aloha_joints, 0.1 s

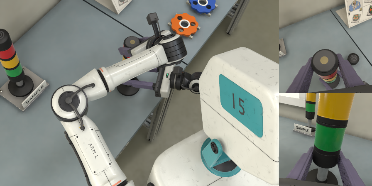R joints 8 22 -25 110 -126 34 -29, 532 -16 85, 66 72 -21, 74 -67 0, 55. L joints 103 6 -86 96 -117 99 94, 533 -23 254, 65 9 -76, 13 -99 0, 55. Torso joints 389. Base. Camera -37 349 1249, 37 -28 -89, -49 -87 7
[1.797, 0.103, -1.496, 1.675, -2.047, 1.726, 1.638, 0.43, 0.143, 0.377, -0.436, 1.926, -2.194, 0.587, -0.513, 0.43, 0.389, 0.000, 0.000, 0.000]

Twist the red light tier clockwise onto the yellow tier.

[1.791, 0.105, -1.500, 1.678, -2.050, 1.720, 1.640, 0.34, 0.143, 0.377, -0.435, 1.926, -2.193, 0.586, -0.513, 0.34, 0.389, 0.000, 0.000, 0.000]
